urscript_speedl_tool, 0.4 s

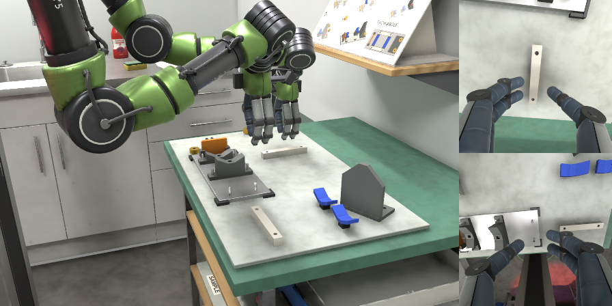R 45 326 920, 0 100 1, 29 1 -96, 33, tips 0 -26 145, 12 24 147, -12 25 147. L 133 406 1160, -1 100 0, -29 0 96, 34, tips 0 26 145, 12 -25 147, -12 -25 147. Base. Camera 487, -1 37 93, 100 3 0

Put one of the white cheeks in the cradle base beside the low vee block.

speedl(in_tool([-0.002, 0.000, -0.002, 0.00, 0.00, 0.00]), a=5) # right
rq_move(188) # right
set_thumb([0.000, 0.000, 0.000]) # right
set_index([0.000, 0.000, 0.000]) # right
set_middle([0.000, 0.000, 0.000]) # right
speedl(in_tool([0.001, 0.002, 0.003, -0.01, -0.01, 0.00]), a=5) # left
rq_move(186) # left
set_thumb([0.000, 0.000, 0.000]) # left
set_index([0.000, 0.000, 0.000]) # left
set_middle([0.000, 0.000, 0.000]) # left
set_base([0.000, 0.000, 0.000])
